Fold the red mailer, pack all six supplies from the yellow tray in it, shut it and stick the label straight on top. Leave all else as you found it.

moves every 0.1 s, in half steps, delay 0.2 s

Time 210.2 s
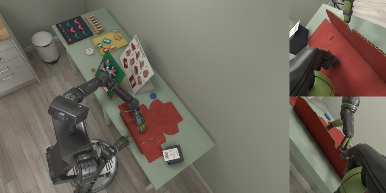C562 R500887355540590516553462576070t515488623i515603625m506543574r490540566l478539560e433881268 L523894392509600502462502592079t514501624i521408626m504406625r488405621l473405607e452834457

R497506500502500496500
R495512496504500492500i500503499
R491518494505500489500
R489522491505500487500
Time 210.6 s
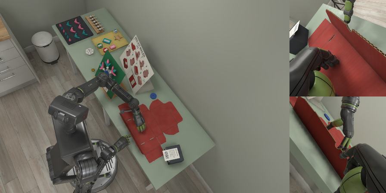C562 R500888355542589517553461576071t515488623i515605624m506543574r490540566l478539560e432880267 L523894392509600502462502592079t514501624i521408626m504406625r488405621l473405607e452834457

R489522491506500484500i500499500
R490522493506500484500i500499500
R490522493507500485500
R490520493505500487500
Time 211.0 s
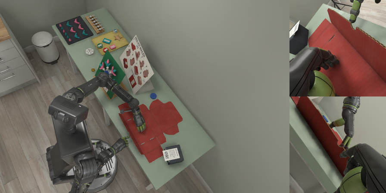C562 R498892353550584521548453574072t515488623i515606624m506543574r490540566l478539560e423876262 L523894392509600502462502592079t514501624i521408626m504406625r488405621l473405607e452834457

R491516494505500489500
R495510496503500493500
hold
hold
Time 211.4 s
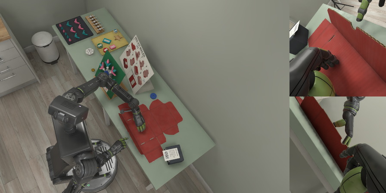C562 R496896352558578524543446572072t515488623i515605623m506543574r490540566l478539560e413871262 L523894392509600502462502592079t514501624i521408626m504406625r488405621l473405607e452834457

R503500500
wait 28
L497510502
L498504504
L500496503
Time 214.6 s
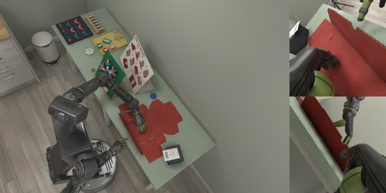C562 R496896352559577524543445572072t515488623i515605623m506543574r490540566l478539560e412871262 L523894392509600502462502592079t513501624i521407626m504406625r488405621l473405607e452834457

L502486503
L509482506499496498500t501502500i500499500
L517484510500492500500
L525490511500488500500
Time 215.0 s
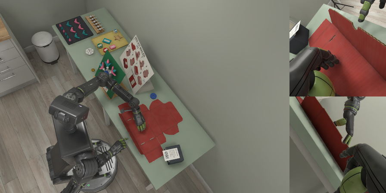C562 R496896352559577524543445572072t515488623i515605623m506543574r490540566l478539560e412871262 L523893393508600502462502592078t514499625i521407626m504406625r488405621l473405607e452833458

L531496512500488500500
L528500512500488500500
L521502509500490500500
L512508504
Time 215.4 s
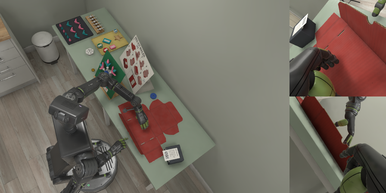C562 R496896352559577524543445572072t515488623i515605623m506543574r490540566l478539560e412871262 L529891396508600502454501589080t515501625i521406626m504406625r488405621l473405607e453833457

L506512501500496500500
L499516498
L496516498
L497512500
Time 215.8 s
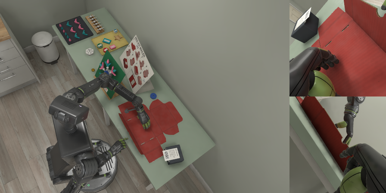C562 R496896352559577524543445572072t515488623i515605623m506543574r490540566l478539560e412871262 L531894397508600503450502587080t515501625i521406626m504406625r488405621l473405607e454833455

L498514501t501498500
L498514501
hold
L498514501500500500500t501497501
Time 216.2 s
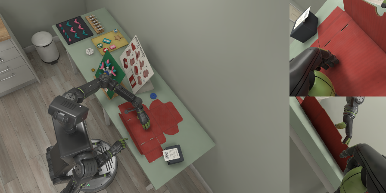C562 R496896352559577524543445572072t515488623i515605623m506543574r490540566l478539560e412871262 L531894396508600503450502587082t514503624i521406626m504406625r488405621l473405607e455834455

Lt501496501i501499500
hold
Lt502495500
hold
Lt502494501i500499499
hold
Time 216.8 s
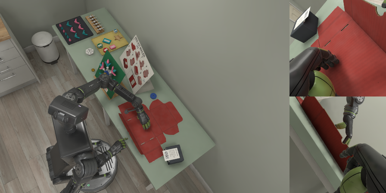C562 R496896352559577524543445572072t515488623i515605623m506543574r490540566l478539560e412871262 L531894396508600503450502586082t515503624i521406626m504406625r488405621l473405607e455834455

hold
Lt502493501
Lm500499500
hold
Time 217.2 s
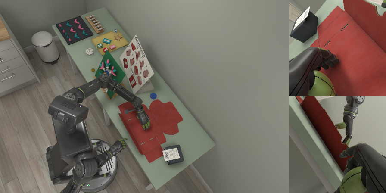C562 R496896352559577524543445572072t515488623i515605623m506543574r490540566l478539560e412871262 L531894396508600504450501587082t515502624i521405625m504406625r488405621l473405607e455834455

Lt502492501
Li500500501
hold
Lt502492501
Lt502492501i500501500
Lt502491501
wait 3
L497514500t502490501
hold
hold
Li500502501
Lt502490502
hold
Lt502490501
R503500500 Li500502500
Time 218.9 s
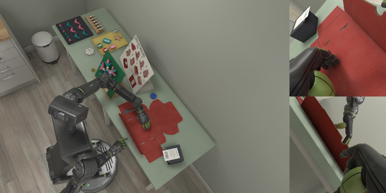C562 R496896352559577524543445572072t515488623i515605623m506543574r490540566l478539560e412871262 L531894396508600503450501587081t515501624i521405626m504406625r488405621l473405607e455834455

R507496503500500503500 Lt502489501
R513494508
R519490513498500504500 Li500503500
R520488515497500507500
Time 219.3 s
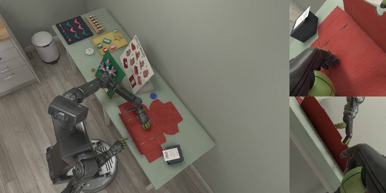C562 R497896352558578524543445572072t515488623i515605623m506543574r490540566l478539560e413871262 L531894396508600504450501586081t515501624i521405625m504406625r488405621l473405607e455834455

R522484514497500507500
R521484512499500506500 Lt503489501
R521484512499500508500
R524484513497500510500
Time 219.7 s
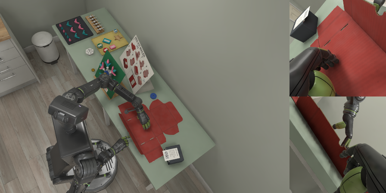C562 R501893355555580523545448573071t515488623i515605624m506543574r490540566l478539560e421876264 L531894396508600504450501587081t515501625i521405625m504406625r488405621l473405607e455834455

R525484511495500513500i500502500
R525486511493500515500 Lt503488500i500504500
R526488513493500515500
R528490515493500517500i499503499 Li500504501
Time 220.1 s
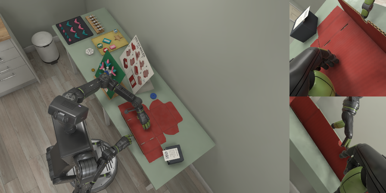C562 R505890358548585520549454574071t515488623i516604624m506543574r490540566l478539560e431880267 L531894396508600504450501587081t515501624i521405625m504406625r488405621l473405607e455834455

R529492516492500520500
R529496516492502523500i498505498 Lt503489501
R529500516490502524500i498506497
R529502514490500524500
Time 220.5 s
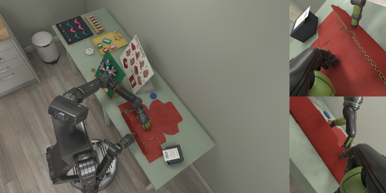C562 R510889361536592515554466577070t515488623i516603625m506543574r490540566l478539560e444884274 L531894396508600503450501587079t515500624i521406625m504406625r488405621l473405607e455834455

R528506512490500524500i499506497
R524512510492502523500e552498532
R519514509493502517500e544496518 Lt502490502
R516518506492502513500i500510496e534496510 Lt503491502e498502501
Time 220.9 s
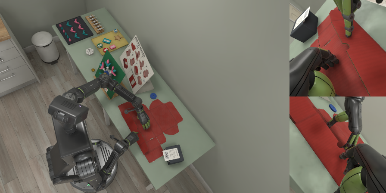C562 R514889364520598509559480579070t515488623i515602625m506543574r490540566l478539560e457886284 L531894396508600503450501587079t515500624i521406625m504406625r488405621l473405607e455834455

R515520504i501512495
Ri501513495
Ri501514494 Lt505492501
Ri501513495
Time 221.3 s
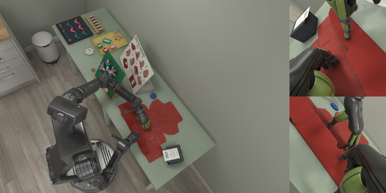C562 R515889364516598508559484579069t515488623i514600625m506543574r490540566l478539560e463885285 L531894396509600504450501587078t513499625i520407626m504406625r488405621l473405607e455833455

Ri501514494 Li500501500
R507514500495502503500 Lt505493501
R502510499497502500500i501514494 Lt506494500i501500500
R498502497499500496500
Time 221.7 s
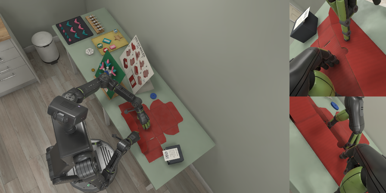C562 R515890364515599508559485579071t515488623i515604624m506543574r490540566l478539560e463885285 L531894396509600504450501587077t514499625i521408626m504406625r488405621l473405607e455833455

R490494493500496490500 Lt506494500i500499500
R482490486502494486500
R479488481501490487500i501503499 Lt505495501i499499500
R479490478499484488500i501500500
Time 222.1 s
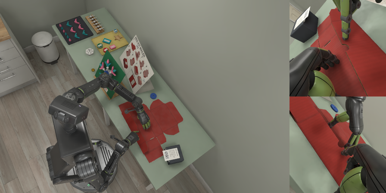C562 R514889363522597509556480580076t515488623i515614620m506543574r490540566l478539560e461885282 L532894396508600503450501587078t515499624i522407626m504406625r488405621l473405607e455833455

R479494478497480492500i501497501 Li499499499
R482494478495478496500i500495502 Li499498499
R488490476493478497500i499495502 Lt505496500
R497484478493478500500i499495502 Li500499500
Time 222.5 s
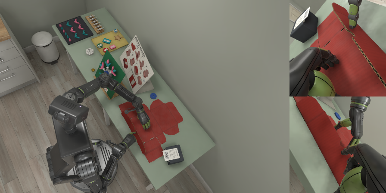C562 R509887358528595512544476586075t515488623i516613621m506543574r490540566l478539560e459883272 L532894396508600504450501587078t515500624i521407625m504406625r488405621l473405607e455833455

R502476482492480506500i499496502 Lt505496501
R508468484491480509500i499497501
R514462485491482509500i499497501 Li501500501
R522460482491482509500i500497500
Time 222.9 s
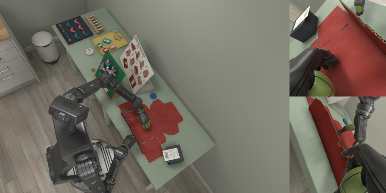C562 R509883354525596511530482594072t515488623i516607623m506543574r490540566l478539560e467879265 L532894396508600504450501587079t515500624i521405625m504406625r488405621l473405607e455833455

R534462478493482510500i500499500
R547462474491482511500i500501500
R560460470491480511500i500502500 Lt504497500
R567458470494480512500i500501500 Li500501499
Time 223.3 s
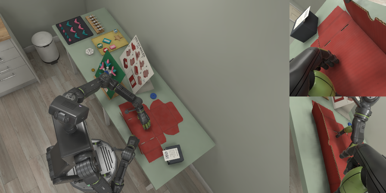C562 R515875350517598508518489598071t515488623i515604624m506543574r490540566l478539560e481872264 L532894396508600504450501587079t516500625i521405626m504405625r488405621l473405607e455833455

R570458475494482512500
R573462482494482509500
R578468489496484508500e552466532
R579474493496484508500
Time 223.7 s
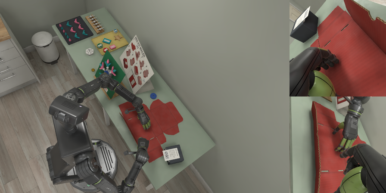C562 R529867343508600504504496600072t515488623i515606624m506543574r490540566l478539560e495863264 L532894396508600504450501587080t516501624i521406625m504405625r488405621l473405607e455833455

R577476494495484506500 Lt503496501i500500501
R570478495496486505500
R555480498498490504500
R537486501498494501500 Lt503496501
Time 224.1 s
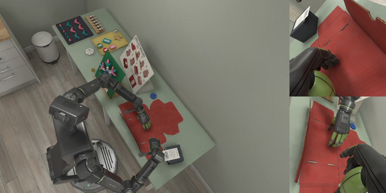C562 R546861341501600501492499600072t515488623i515606624m506543574r490540566l478539560e507854271 L532894396508600504450501587080t516501624i521406625m504405625r488405621l473405607e455833455

R516492501498496501500
hold
R498498501
hold
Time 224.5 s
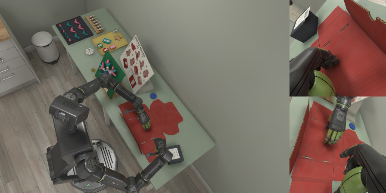C562 R553859341499600500487500599072t515488623i515606624m506543574r490540566l478539560e512849276 L532894396508600503450501587080t515501625i521406626m504405625r488405621l473405607e455833455

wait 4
Li500500499
Lt502497500
hold
hold
hold
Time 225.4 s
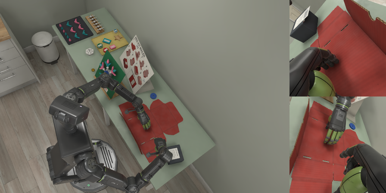C562 R553859341499600500487500599072t515488623i515606624m506543574r490540566l478539560e512849276 L532894396508600504450501587080t515501624i521406625m504406625r488405621l473405607e455833455

Li500500501
Lt503496501
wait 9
Li501499500
hold
hold
hold
Lt502497501
hold
hold
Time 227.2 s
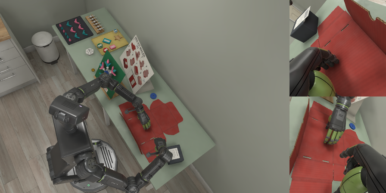C562 R553859341499600500487500599072t515488623i515606624m506543574r490540566l478539560e512849276 L532894396508600503450501586080t515501625i521406626m504405625r488405621l473405607e455833455

Li500500499
hold
hold
hold
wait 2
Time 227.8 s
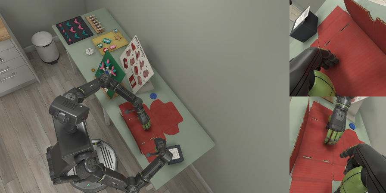C562 R553859341499600500487500599072t515488623i515606624m506543574r490540566l478539560e512849276 L532894396508600504450500587080t515501625i521406625m504405625r488405621l473405607e455833455

Li500500501
hold
Lt502497500
hold
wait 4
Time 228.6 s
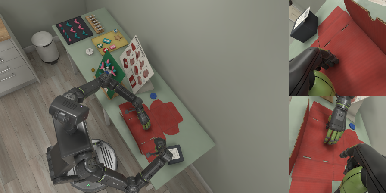C562 R553859341499600500487500599072t515488623i515606624m506543574r490540566l478539560e512849276 L532894396508600503450501587080t515501624i521406626m504405625r488405621l473405607e455833455

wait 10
Li500500499
hold
Rt505503501i501503499m500500501 Lt503496501
Rt534524502i503509497m499499515r500499504l501500501 Lt503496501
Rt556554489i506523487m497529545r498509534l500500514
Rt552579469i509530480m497582543r493550554l492523540 Li500500501
Rt514587454i508527479m499601512r493594532l482565536
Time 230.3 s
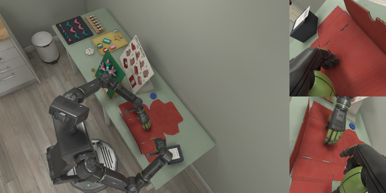C562 R553859341499600500487500599067t526494625i516609622m506542579r490540567l479539560e512849276 L532894396508600504450501587080t515501624i521406625m504405625r488405621l473405607e455833455

Rt486564462i506518483m501574485r494593495l481576512
Rt478533481i502506493l488555488
Rt488511495i501503496m500510491r500518485
Rt492504499m500506494r500505495l500508493
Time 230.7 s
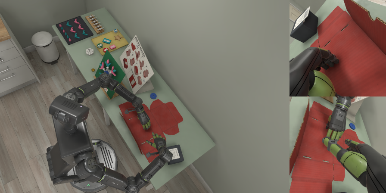C562 R553859341499600500487500599035t572591581i526641600m504640613r483626613l463597603e512849276 L532894396508600504450501587080t515501624i521405625m504405625r488405621l473405607e455833455

Rl500506494 L494510502
Rt497502499m500503498 L494500502
Rm500502499 L493486500497498500500
L492470499498494497500t503498500i500501500
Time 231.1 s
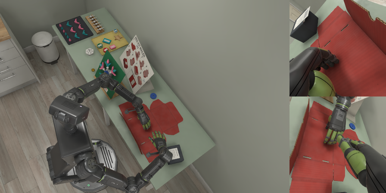C562 R553859341499600500487500599029t557603576i526641600m504652603r482644598l460621587e512849276 L532894396508600504450501587080t515500625i521405625m504405625r488405621l473405607e455833455

L488458496498488497500t499499500i500501500m500501500r500502500l500501500
Rt501500500m500501498 L485458493498482497500t498492500i500505500m500504500
L483464490500476497500t498498500i500502500m500501500r500504500l499501501
Rt499500500 L482468486500472497500t499486500i500508501m500504500l499499500
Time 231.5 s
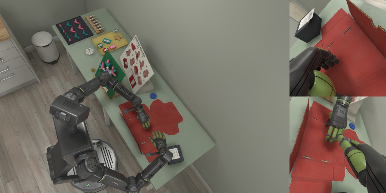C562 R553859342499600500487500599029t556604575i526641600m504654602r482644598l460623585e512849276 L531889396508600503446502584076t517497625i521406626m504405625r488406621l473406607e453831457

Rt497501500m500501498 L480468485498470497500t499500500i500501500m500501500r500504500l499500500
Rm500502497 L478472486498468497500t500490499i500507500m500505500
Rt499501500 L478472486499468498500t500505499i500501499m500505500r500504500l500503501e496494505
Rm500503497 L478472486499468498500t500495499i500502500m500503500e500496503
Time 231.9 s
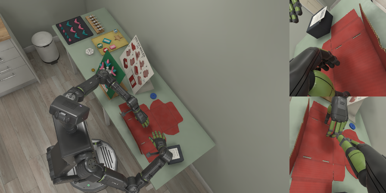C562 R553859341499600500487500599028t556603575i526641600m504652604r482644598l460623585e512849276 L527882393510599504431504572062t515488625i521412626m504409625r488410621l472408608e451828460

L478474486499468496500t500504500i500501500m500503500r500503500l500504500
Rt501500500m500503496 L481478487499468496500r500502500
L480482485497468495500t499500500i500501500m500501500r500503500l500502500
Rm500500499 L475486486497468495500t500493500i500502500m500501500
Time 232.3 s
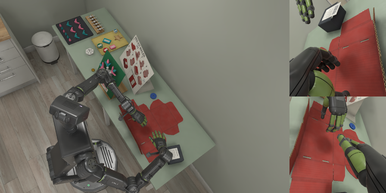C562 R553859341499600500487500599028t555604575i526641600m504653603r482644598l460623585e512849276 L523877391512599506415507553058t515487624i521415626m504414625r488414621l472412609e450828461

Rm500499501 L474490487497468495500t500497500i500501500r500502500l500502500
L474492487497468495500t501491499i500506500m500504500
L474494484498470494500t500501500i500501500m500501500r500502500l500502500
Rt499500500 L474494484498470494500t500504500i500501500m500503500
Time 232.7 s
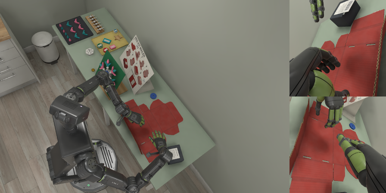C562 R553859341499600500487500599029t556604574i526641600m504654601r482644598l460623585e512849276 L519874388514599507406511531054t515485625i521417626m504415625r488417621l472415609e450832459

L475494486497468495500t499505500i500501500m500503500r500502500l500502500
L475494486497468495500t500502500e522518472
L474494484498470494500t500498500i500501500m499500500r500502500l500502500e524516468
L472494485498470494500t501491499i500504499m500501499e523522464
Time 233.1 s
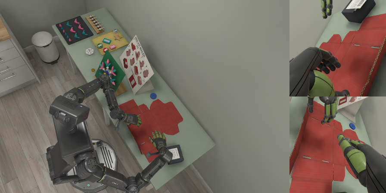C562 R553859341499600500487500599029t555604574i526641600m504653602r482644598l460623585e512849276 L514872385516598507402516507052t515486624i521419626m504419625r488418621l472417609e453837455

L472494485495468493500t500497500i500502500m500501500r500503500l500502500e524526461
L472496485495468493500t500491499i500506499m500504500e523526459
L476498487498470494500t499500500i500501500m500500501r500502500l500502500
L479504488499472496500t500495500i500503500m500501500e525506463
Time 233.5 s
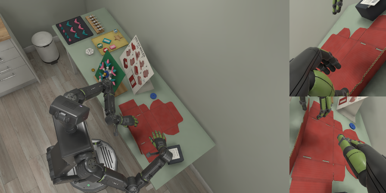C562 R553859341499600500487500599029t555604574i526642600m504653602r482644598l460623585e512849276 L508871381519598509404520483044t516481624i521423625m504420625r488421621l472419609e458842447

L486514490498474497500t500504501i500500501m500503500r500502500l500502500e536474475
L492522496497478495500e541448485
L497530502498482497500t500499500i500501500m500501500r500503500l500503500e529460489
L501536504497488500500t500499500m500502500e507492493
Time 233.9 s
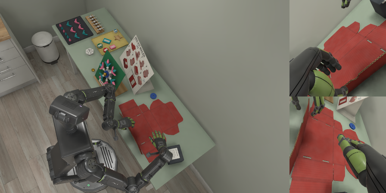C562 R553859341499600500487500599029t555604574i526642599m504653602r482644598l460623585e512849276 L504873379521597511410524463039t515478624i521425625m504422625r488423622l472421609e464842440

L502538503497492502500t500497500i500503500m500501500r500504500l500503500e493514497
L503538505496496505500t501490498i500507499m500503499e491518501
L505536507497498507500t500497500i500504500m500505500r500504500l500504500e489514505
L507534507496498508500e489510508
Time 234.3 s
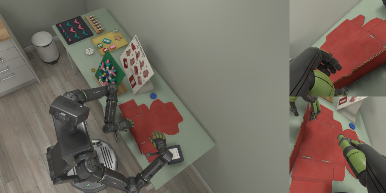C562 R553859341499600500487500599029t555604574i526642599m504653602r482644598l460623585e512849276 L505881379521597511415524453038t515479624i521427625m504425625r488426622l472424609e467839438

L509530506493500507500t499501501i500502501m500504501r500504500l500504500
L509532509494500509500t500498500i500502500m500499500
L509528509496500508500t501488497i500507498m500502499r500503500l500503500
L506520505t500496499i500504499
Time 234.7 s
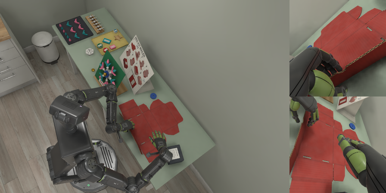C562 R553859341499600500487500599029t555604574i526642599m504653602r482644598l460623585e512849276 L507889380515599508414517452029t515475624i521431626m504430625r488430622l472428609e465842439

L502512503498500501500t500490497i500507498m500505499
L498504501498500501500t499505502i500497501m500502501
Lt500499500i500499500m500500501
Lt500507502i500496501m500500501
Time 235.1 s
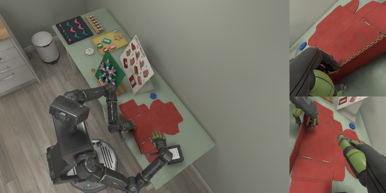C562 R553859341499600500487500599029t555604574i527642599m504653602r482644598l460623585e512849276 L508894381511599506414513451017t516467623i521437624m504433624r488433622l472431609e463843440

L498498501t500504501
Li500498501
hold
L495498503
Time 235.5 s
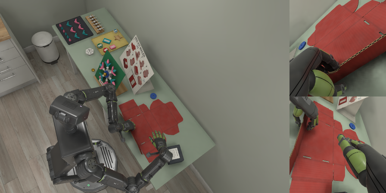C562 R553859341499600500487500599029t555604574i527642599m504653602r482644598l460623585e512849276 L508894381511599506414512451022t515471624i521435625m504434625r488433622l472431609e463843441

hold
hold
hold
Lt500494500i500506500m500505500r500505500l500505500
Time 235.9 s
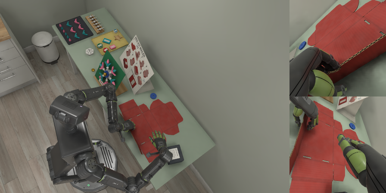C562 R553859341499600500487500599029t555604574i527642599m504653602r482644598l460623585e512849276 L508894382511599506414512451024t515472624i521434626m504434625r488433622l472431609e463843441

hold
Li500506500m500506500r500505500l501505500
Lt500495500i500506500m500506500r500505500l501505500
Lt500496500i500506500m500506500r500505500l500505500
Ri500502497 Lt500495500i500507500m500506500r500505500l500505500
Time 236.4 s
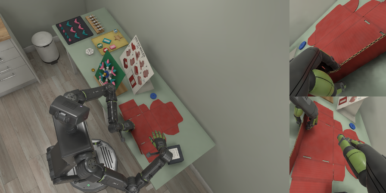C562 R553859341499600500487500599029t555604574i527642599m504653602r482644598l460623585e512849276 L508894382511599506414512451012t515467625i521440626m504440626r488439622l472437609e463843441

Lt500495500i500507500m500506500r500505500l500505500
Lt500495500i500501499m500505499r500505500l500505500
Lt500494498i500505498m500502499r500508500l500508500
Lt502483493i499511496m500504497l500507500
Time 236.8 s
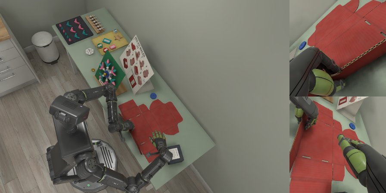C562 R553859341499600500487500599029t555604574i526642600m504653602r482644598l460623585e512849276 L508894382511599506414512451001t515462625i521446626m504446626r488445622l472443609e463843441

Lt503472486i499517493m501508495r500504498
Lt504469484i498517492r501506497
Lm501508496
Lm500506498r501504498
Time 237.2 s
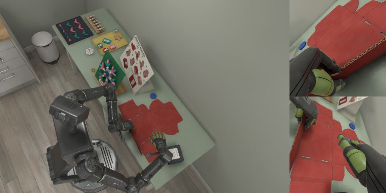C562 R553859341499600500487500599029t555604574i526641600m504653602r482644598l460623585e512849276 L508894382511599506413512451000t516461624i525449625m504448625r487449622l472451609e463843441

R500500500 L496498501t501469485i492515493m500505498
R505502497 L494498502500502500500
R511502492502500499500 L488498504500504500500
R516504488502498499500 L485496506500506500500
